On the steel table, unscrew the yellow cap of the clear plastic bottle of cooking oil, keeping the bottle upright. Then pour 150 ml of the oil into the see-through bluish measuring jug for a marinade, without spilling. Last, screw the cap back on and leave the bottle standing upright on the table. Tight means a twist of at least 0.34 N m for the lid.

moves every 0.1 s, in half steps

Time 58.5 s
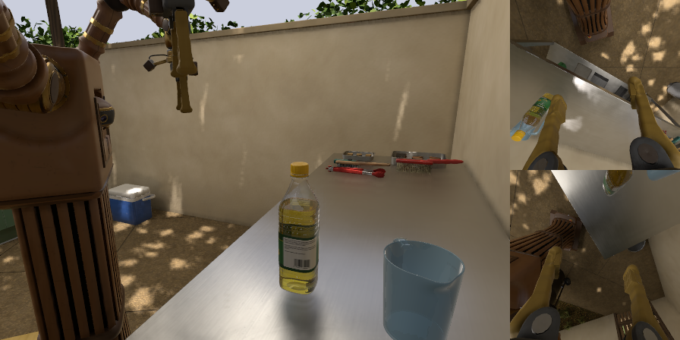C515 R469496394501600499533499406100e419466337 L449516476500600501467499594100e390428516

R496500499 L496500501500500500497
R502502500502502498500 L497498497500506500500
R516508501503502495500e530488523 L499498496500514500492
R541520507506506489500e538494525 L502498492500528500500
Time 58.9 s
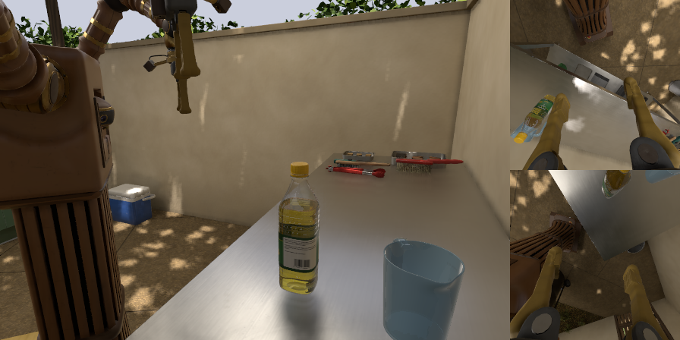C515 R471496394503600500532499405100e419466338 L449516476500600501472499596089e390429516

R569532513510510484500e543492528 L506498489500544500489
R599546518511514476500e544488532 L511500486500562500500
R623558519515516469500 L516500485498578500492
R638564516516518463500 L516500483498586500500
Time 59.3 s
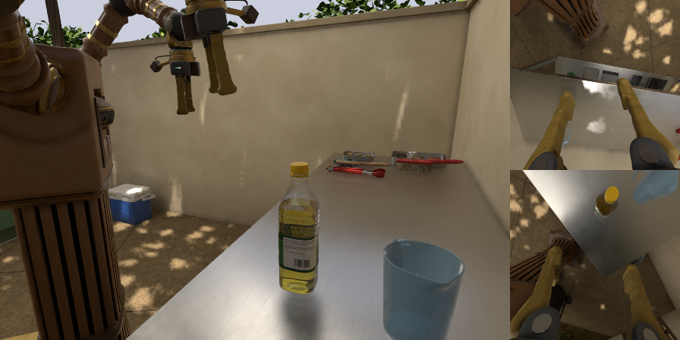C515 R488505398516598506525502403100e423468339 L451517474500600500508500600071e394432519

R647564510517518459500 L516498483498590500500
R649562500516518454500 L514500483500590500500
R650560488515518452500 L514500483500592500500
R649558475515518450500e555512537 L516500483500592500500e558560515
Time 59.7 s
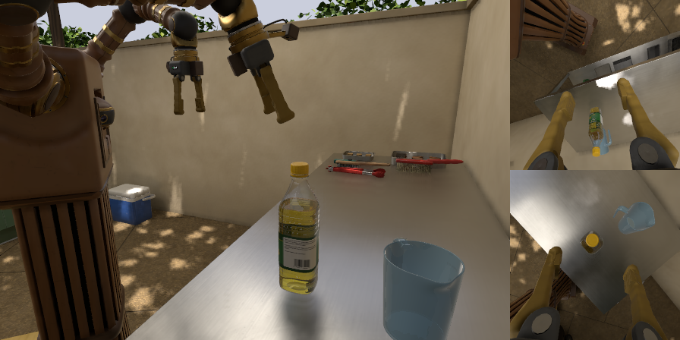C515 R514515398540591512515506401100e428470342 L455517471500600500558500582071e400437521

R647554463513518450500e555518537 L516500481500592500500e557562512
R642552449512518447500e552526532 L516500481500590500500e556562508
R635550436511516443500 L516502481500590500500
R622548418511512441500 L514502483500592500500
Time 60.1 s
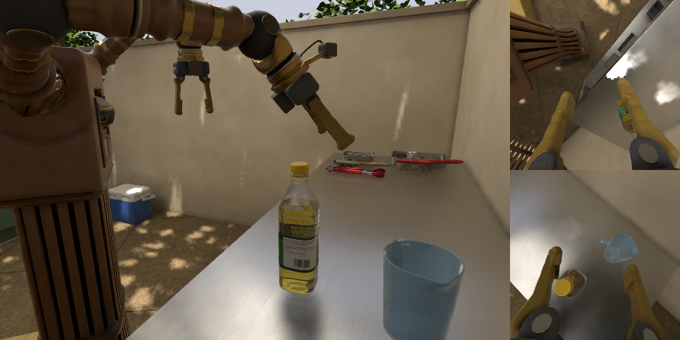C515 R539525390566574512508509401100e433475343 L458517468500600500591500541071e406443523

R609548403509506439500 L514500483498592498500
R584546398507498440500 L514500483498586498500
R554544401506490444500 L512500484500578500500
R530542410505484448500 L511500486500570500500e537554492
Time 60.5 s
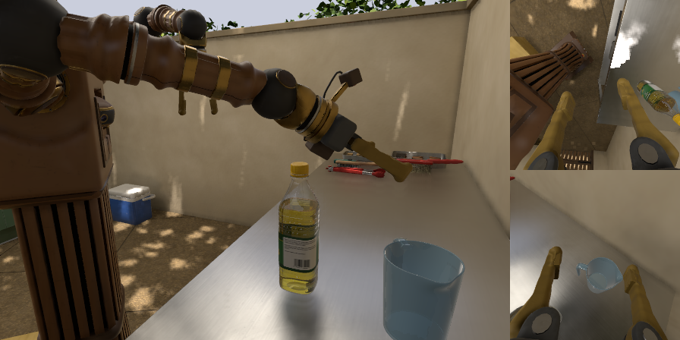C515 R554533374586548516513511401100e433484341 L461517466500600500600500492071e410448522

R502546425506476454500 L509498488500566500500e535552491
R477552438507468461500 L509500488500562500500e532550493
R458552448506462464500 L508500490500562500500e529546488
R434562463506454464500 L509500486500568500500e528548486
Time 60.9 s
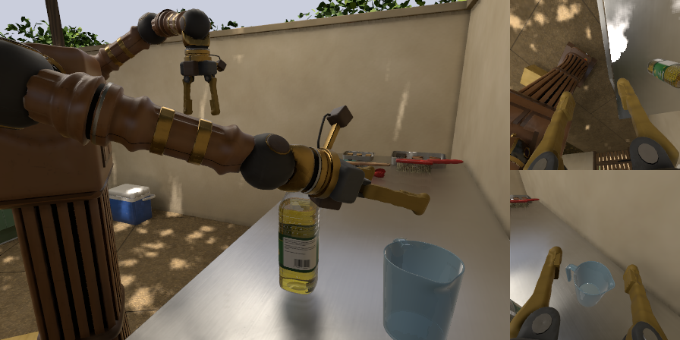C515 R552541364590527534533509406100e428498336 L464517464500600500590500456071e413452521

R409576484506446464500 L512500484500578500500e529550482
R388590514507438469500 L514500483498586500500e529552480
R375594536508434475500 L516500483500590500500e528552475
R371598554509432479500 L514500483500592498500e526550475
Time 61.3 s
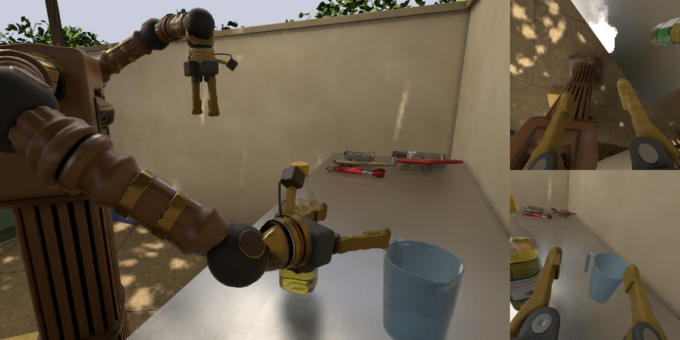C515 R535556366576510564564504423100e427504336 L467517461499600500558501418071e416457519

R371596564508434483500 L514500485500592498500e525550471
R379590566507440487500 L512500484498586500500
R392578564506448489500 L511502486500576500500
R415560553506458493500 L506500489500558500500
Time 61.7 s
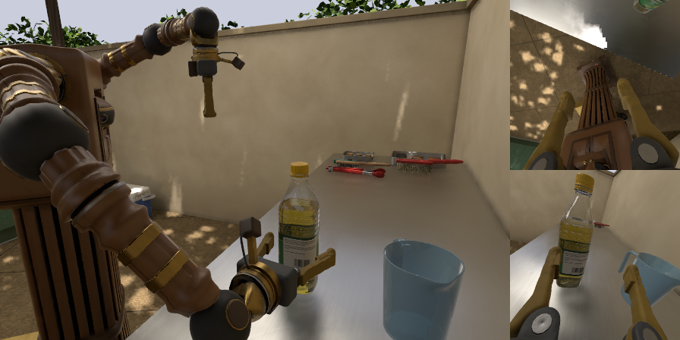C515 R516570376552502586586500448100e432514342 L470518459500600500513500401071e418461516

R436542541505470495500 L504500493500542500500
R459524526502482498500 L501498496500524500500
hold
R490502506500496500500
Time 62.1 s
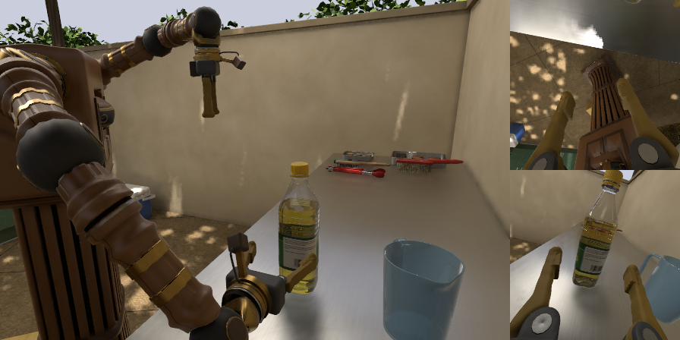C515 R510575380542500591591500458100e434519345 L471518458499600500498500400071e418462514

hold
L494500499
hold
hold
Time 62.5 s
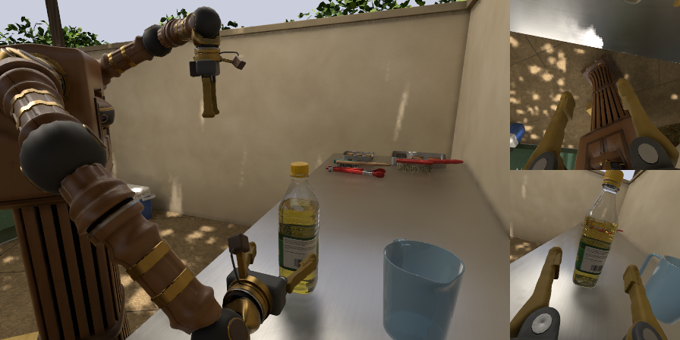C515 R510575380542500591591500458100e434520346 L471518458499600500498500400071e418462514

hold
R491494502 L492498498
L490498500
hold
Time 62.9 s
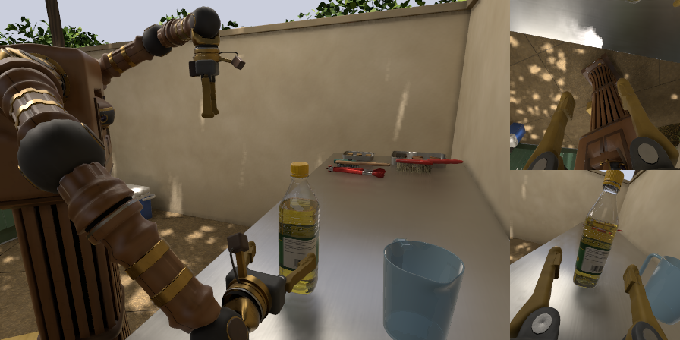C515 R510575380542500591591500458100e434519345 L470518458499600501498500400071e418462514

hold
hold
hold
R498496508
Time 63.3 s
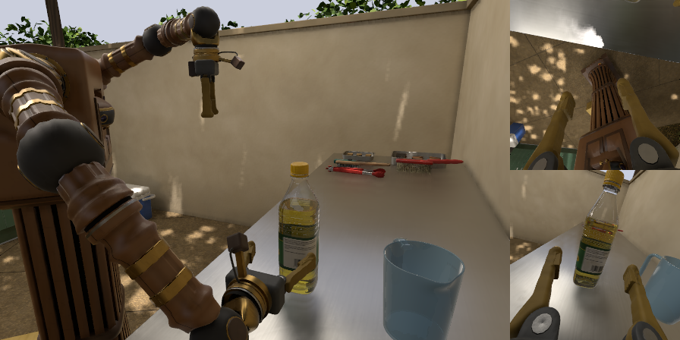C515 R510575380542500591591500458100e434519345 L470518458499600500498500400071e418462514

R502498519
R510498537
R519498553
R528498568
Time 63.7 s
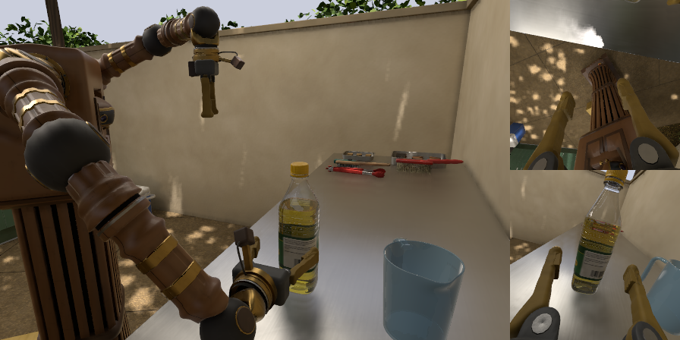C515 R513575387542500591591500458100e435519347 L470518458500600500498500400071e418462514

R532498577
R531496581
R530496578
R527496572
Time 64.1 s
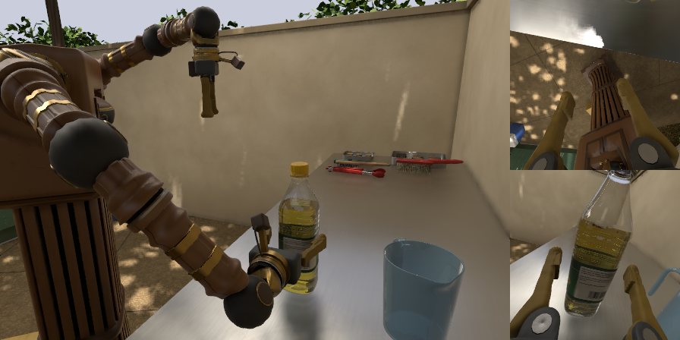C515 R519575400542500591591500458100e440520351 L470518458500600500498500400071e418462514

R523496564
R517496553
R511496541
R507496526
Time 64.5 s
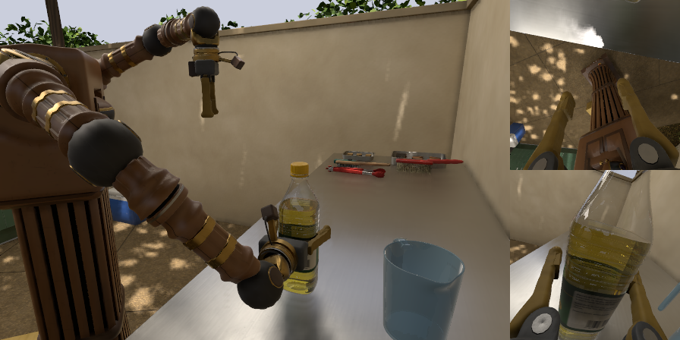C515 R523575408542500591591500458100e443520355 L470518458500600500498500400071e418462514

R502496517
hold
R495498503
hold
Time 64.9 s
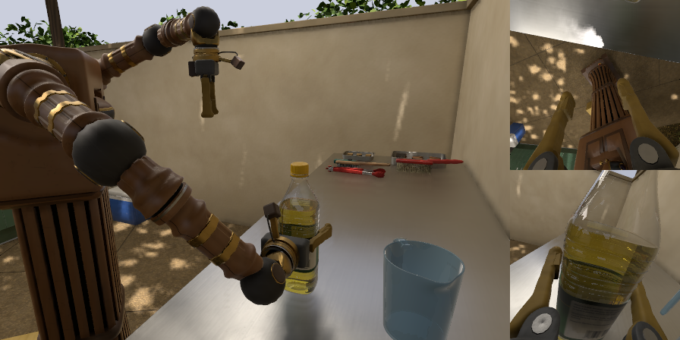C515 R524575410542500591591500458100e444521356 L470518458500600500498500400071e418462514

R494498501500502500460
R494496501500502500460
R494496501500500500460
R494496501498500500490
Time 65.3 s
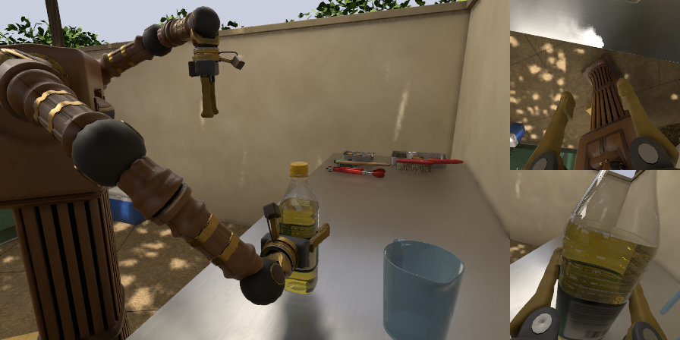C515 R524575410542500591591500458088e444520356 L470518458499600500498500400071e418462514

R494496501498500500490
R494496501500500500490
R494496501500500500500
hold
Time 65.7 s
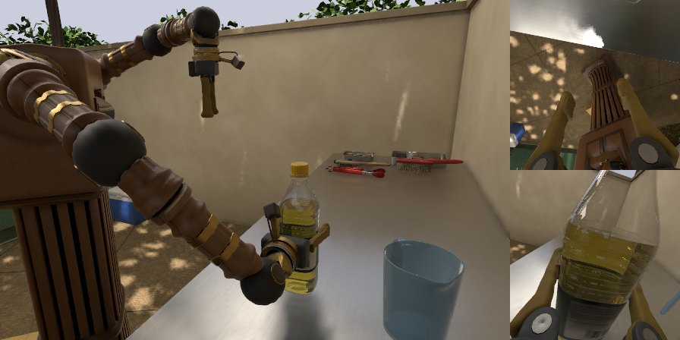C515 R524575410542500591591500458088e444521356 L470518458499600500498500400071e418462514

R492496500
hold
hold
hold
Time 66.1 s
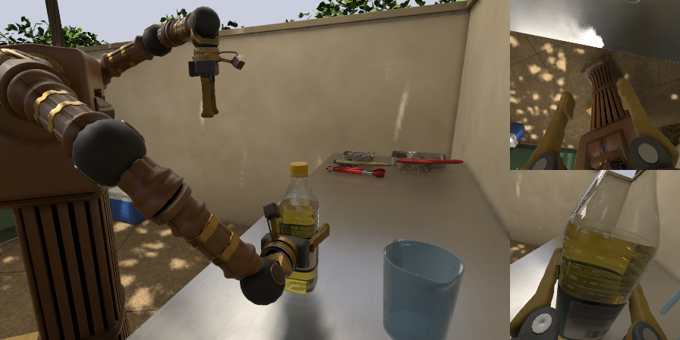C515 R524575410542500591591500458088e444520356 L470518458499600500498500400071e418462514

hold
R494492501
R494484501
R494472501
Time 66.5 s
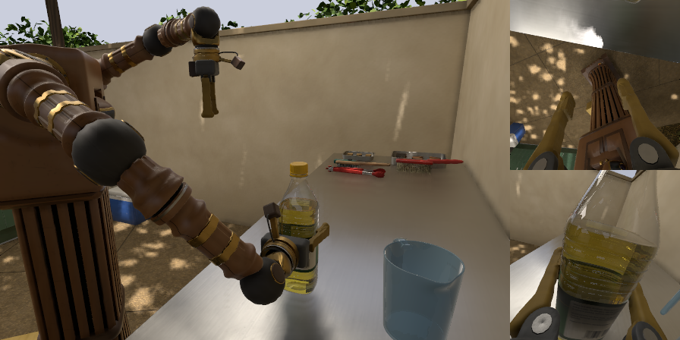C515 R524575410542500591591500458088e444520356 L470518458499600500498500400071e418462514

R494458499
R494450499
R494448501
R496456501
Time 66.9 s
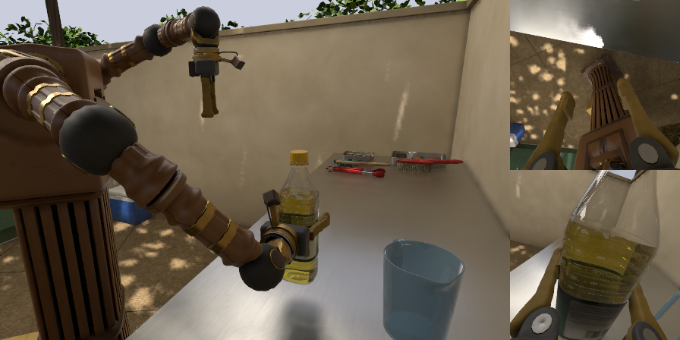C515 R524568410542500591591500458088e443515352 L470518458499600500498500400071e418462514

R496466501
R494478501e514512521
Re515518524
hold
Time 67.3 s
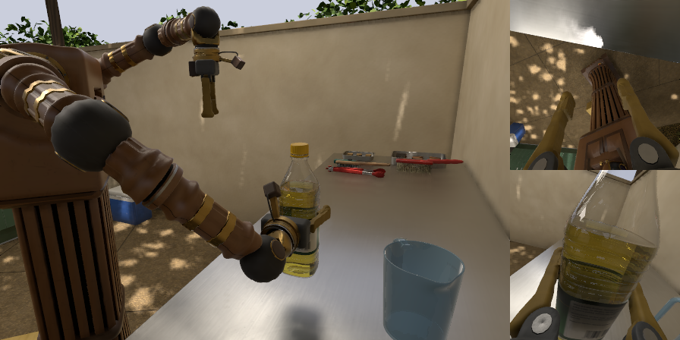C515 R524565410542500591591500458088e441514351 L470518458499600500498500400071e418462514

hold
hold
hold
hold
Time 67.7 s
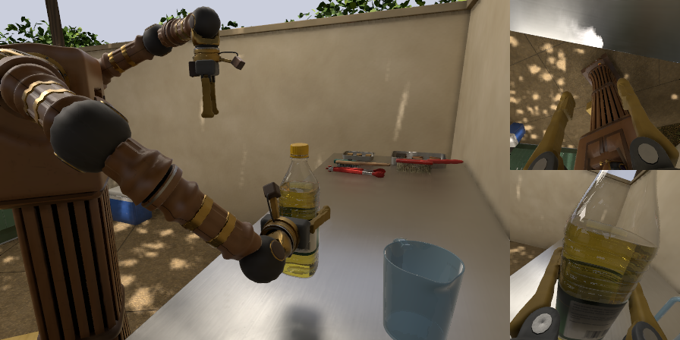C515 R524565410542500591591500458088e441514350 L470518458499600500498500400071e418462514

hold
R494492501
hold
hold
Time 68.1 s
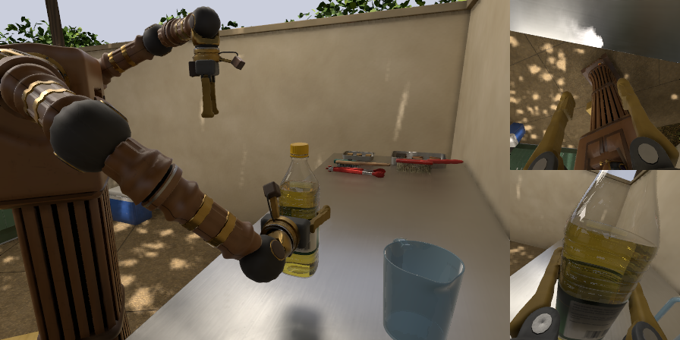C515 R524565410542500591591500458088e441514350 L470518458499600500498500400071e418462514

hold
R484494509498502500500
R473494521498504500500
R456494542498506500500
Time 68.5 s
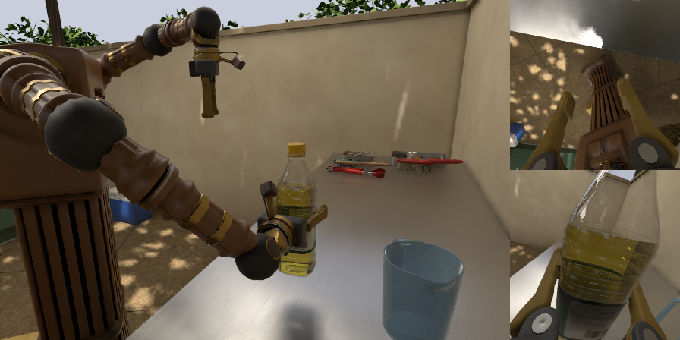C515 R522565412544500590590499456088e440513349 L470518458499600500498500400071e418462515

R438494560500508500500
R421494581500510500500
R406496594500510502500
R400496603500510502500
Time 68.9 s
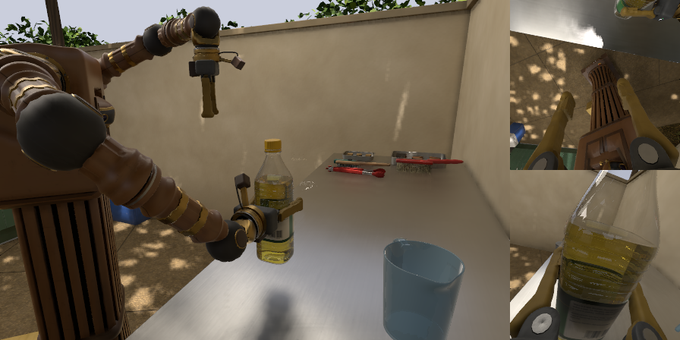C515 R510565425549500587587499451088e436512344 L470518458499600500498500400071e418462514

R397496604500510500500e500532508
R397498604500510500500e504542517
R395496604500512500500 L494498499
R397494604500512500500
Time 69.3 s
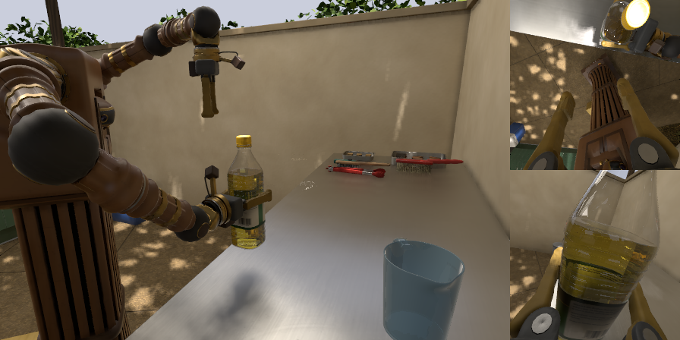C515 R494565443556500583583499444088e433516344 L470518458499600500498500400071e418462514

R399496607500512500500
R407496598498510500500
R418496586498508500500
R435496563
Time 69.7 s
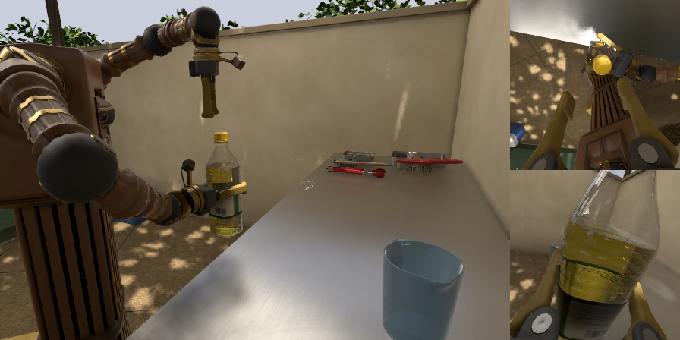C515 R480565459561500579579499439088e436524349 L470518458499600500498500400071e418462514

R452496543500502500500
R471496522
Re508518520
hold
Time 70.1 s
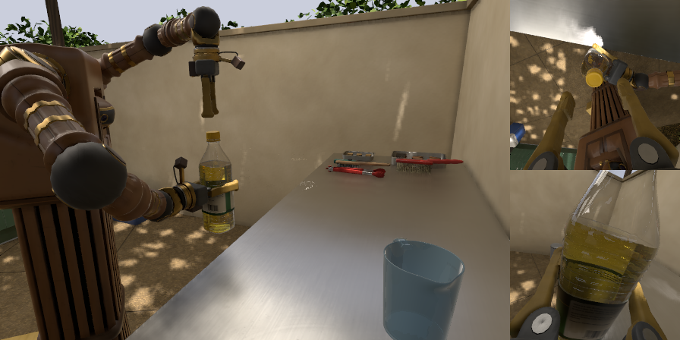C515 R476565463562500579579500438088e437528353 L470518458499600500498500400071e418462514

hold
R496496499
hold
R496496499500502500500
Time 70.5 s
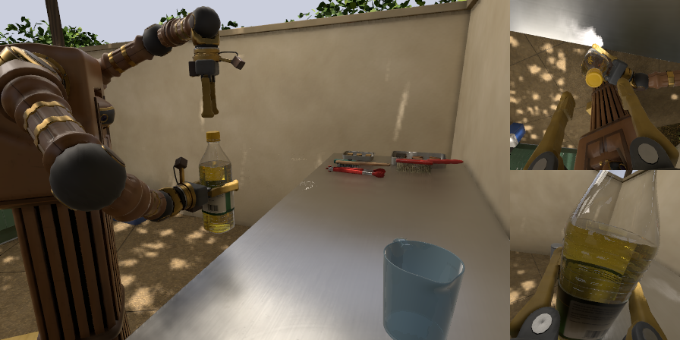C515 R476565463562500579579499438088e437528353 L470518458499600500498500400071e418462514

L494500501498500498496
L494506501
L494516501498500500491
L494530501500500500500
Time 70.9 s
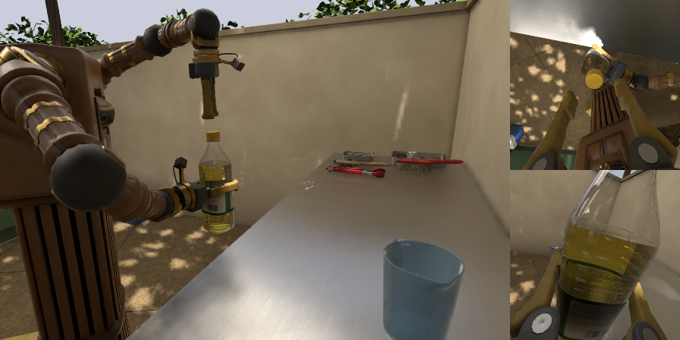C515 R476565463562499578578500438088e437529353 L470519458500600500498500400062e418462515

L496542499500500500496
L496550499
L496552499e519552498
L496548501e519550498
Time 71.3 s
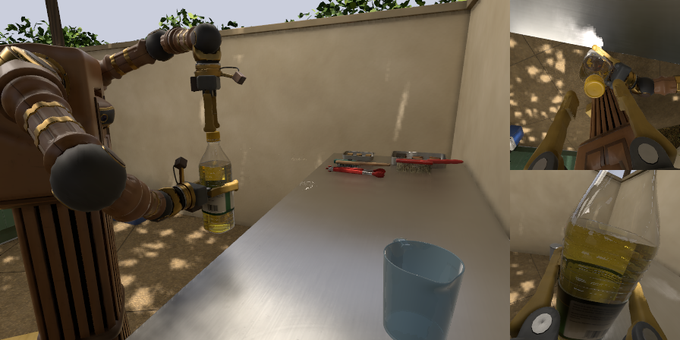C515 R476565463562500578578500438088e437529353 L471528458500600500498500400058e420465516

L494538501e515546497
L494526501
L492516498
hold
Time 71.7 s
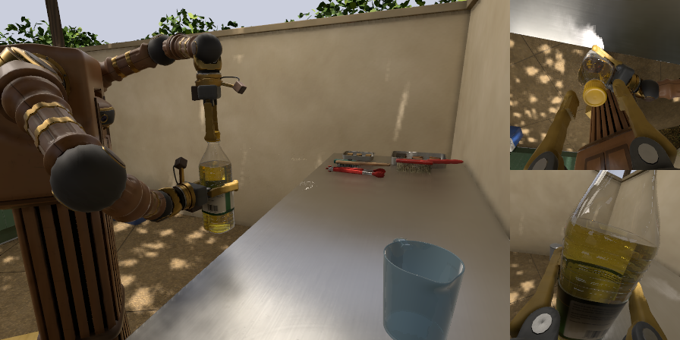C515 R476565463562500578578500438088e437529353 L471532458500600500498500400058e421469516

L494502499
hold
L494498499500500498460
L494498499500500498460
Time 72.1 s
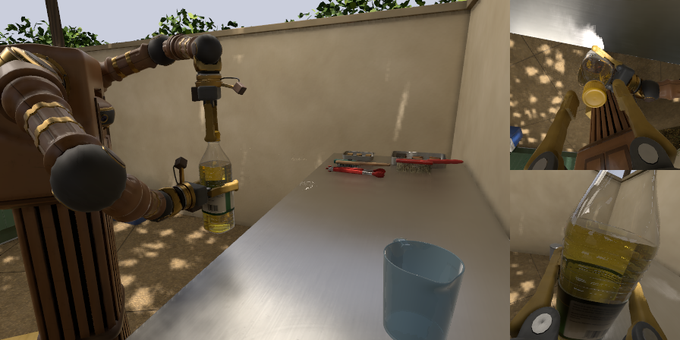C515 R476565463562500578578500438088e437529353 L471533458500600500498500400052e421469516

L494498501500500498460
L494498501500500500460
L494498501500500500490
L494498499500500500490
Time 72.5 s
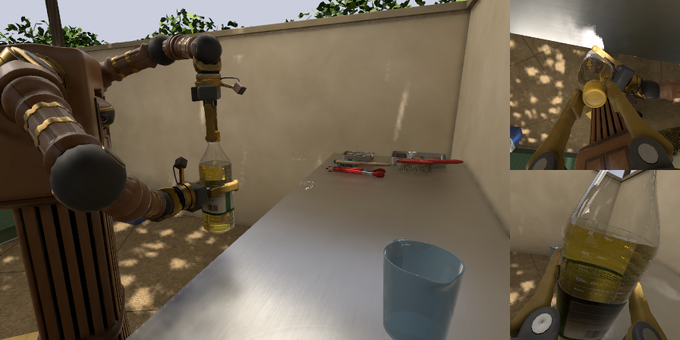C515 R476565463562500578578500438088e437529353 L471533458500600500498500400034e421469516

L494498499500500500490
hold
hold
R494496499498500500500
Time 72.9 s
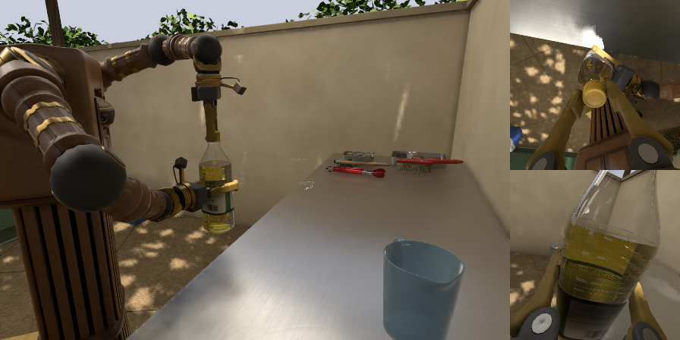C515 R476565463562500578578500438088e437529353 L471533458500600500498500400034e421469516

hold
hold
hold
R496496501 L494498501500486500500
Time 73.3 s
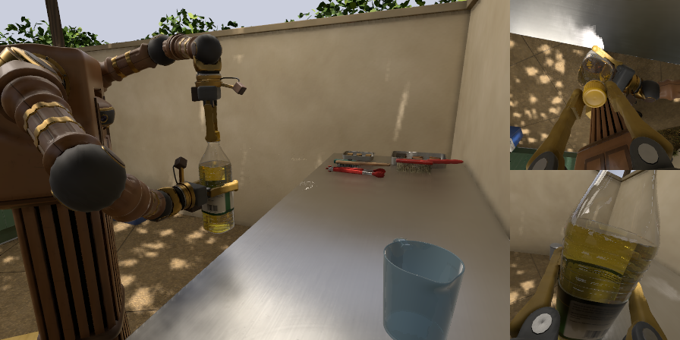C515 R476565463563500578578500437088e437529353 L471533458500600500498500400034e421469516

L494498501500468500500
L494496501498440500500
L494496499498416500500
R497496497498506500500 L494496499500392500500e503510484
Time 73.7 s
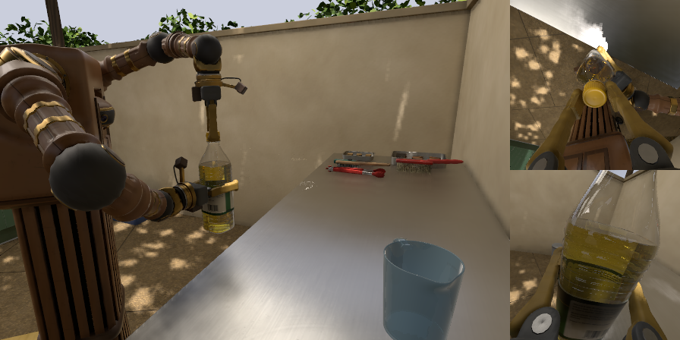C515 R475565464561500579579499439088e437528353 L471533458500600499531499405034e420467516

L494496499500376500500e504510482
L494498499500368500500e502508482
R496496499500502500500 L494498499500366500500e500506480
L494496499500366500500e501504478
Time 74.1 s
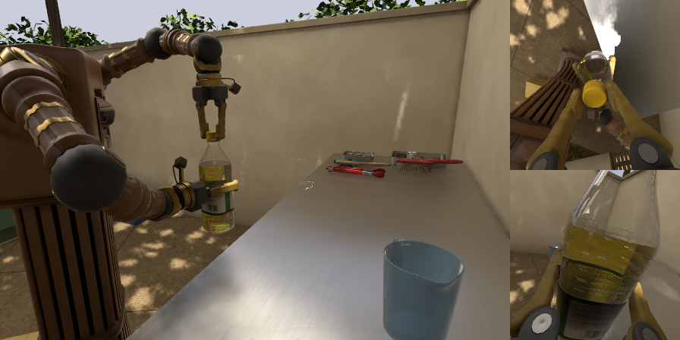C515 R476565463563500578578499437088e437529353 L471533458500600499588499453034e419464515

L494496499500366500500e501504478
L494496501500366500500e501504478
L494498501500366500500e502508480
L494498501500364500500e507518485
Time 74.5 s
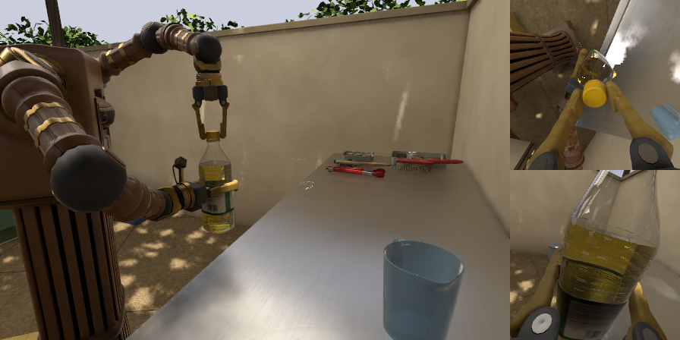C515 R476565463563500577577499437088e437529353 L471532458501600499596500528034e417460512

L492498500500364500500e509520488
L492498500500364502500e512528492
L492498500500366502500e512526490
L492498500500366502500e515532495
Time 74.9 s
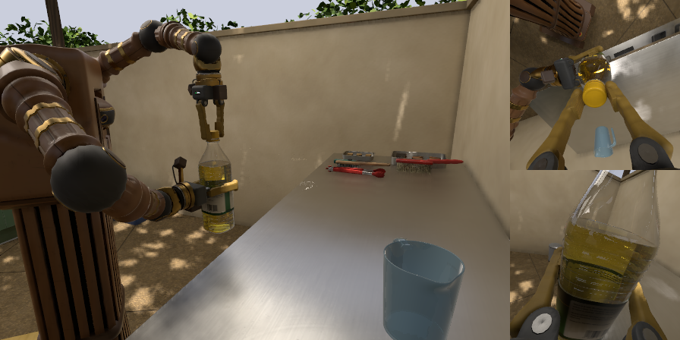C515 R475565463563500577577499437088e437529353 L471532458501600499547500588034e417459512

L492498498500366502500e512528490
L492498498500366502500e515532495
L492498498500364502500e512528492
L492498498500364502500e515532497
